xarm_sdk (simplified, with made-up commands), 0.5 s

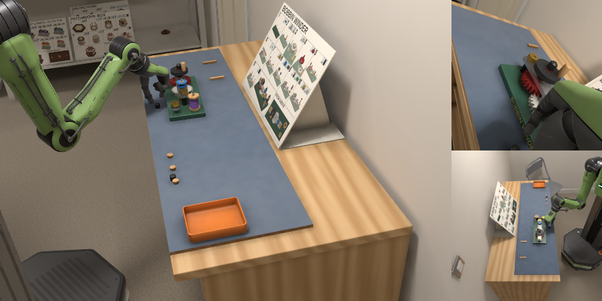R 491 -120 48, 0 0 -100, 99 13 0, 17, tips 15 24 124, 15 69 125, 7 44 75, -10 40 66. Base. Camera -340 -1313 780, 57 61 -55, 70 -71 -6
arm.set_servo_cartesian([490.7, -120.5, 48.4, -179.8, -0.1, 97.6])
arm.set_gripper_position(153)
arm.move_thumb(15.2, 24.1, 124.2)
arm.move_index(15.1, 69.2, 125.3)
arm.move_middle(6.5, 43.5, 74.6)
arm.move_ring(-10.2, 40.3, 65.9)
base.move(0.0, 0.0, 0.0)

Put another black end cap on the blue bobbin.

arm.set_servo_cartesian([491.4, -121.3, 35.3, -180.4, -0.2, 97.1])
arm.set_gripper_position(151)
arm.move_thumb(15.3, 24.0, 124.2)
arm.move_index(14.9, 69.4, 125.3)
arm.move_ring(-10.3, 40.8, 65.5)
